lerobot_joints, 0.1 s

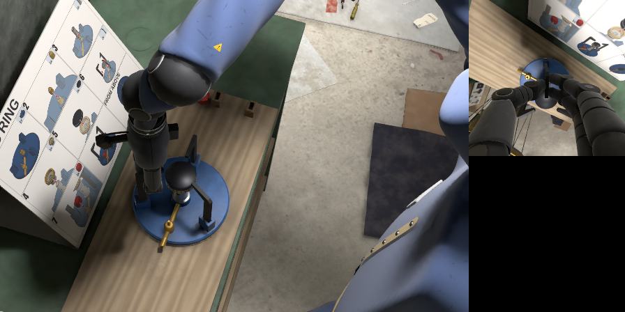R joints 139 -2 -119 113 -46 33 -114, 570 183 169, 3 -1 -100, 76 -65 4, 2, tips 0 -13 176, 15 11 178, -15 12 178. Torso joints 581. Camera 103 640 1428, 26 -40 -88, -78 -63 6
{"j1.pos": 138.7, "j2.pos": -1.6, "j3.pos": -118.5, "j4.pos": 112.9, "j5.pos": -45.6, "j6.pos": 32.5, "j7.pos": -114.0, "grip.pos": 1, "thumb_x.pos": 0.0, "thumb_y.pos": -12.6, "thumb_z.pos": 176.1, "index_x.pos": 15.2, "index_y.pos": 11.0, "index_z.pos": 177.9, "middle_x.pos": -15.2, "middle_y.pos": 12.1, "middle_z.pos": 177.5, "t1.pos": 581.3}

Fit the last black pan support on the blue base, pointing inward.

{"j1.pos": 138.5, "j2.pos": -1.6, "j3.pos": -118.6, "j4.pos": 113.0, "j5.pos": -45.6, "j6.pos": 32.2, "j7.pos": -114.0, "grip.pos": 0, "thumb_x.pos": 0.0, "thumb_y.pos": 0.7, "thumb_z.pos": 169.8, "index_x.pos": 15.2, "index_y.pos": -0.2, "index_z.pos": 173.3, "middle_x.pos": -15.2, "middle_y.pos": 3.4, "middle_z.pos": 174.1, "t1.pos": 581.3}
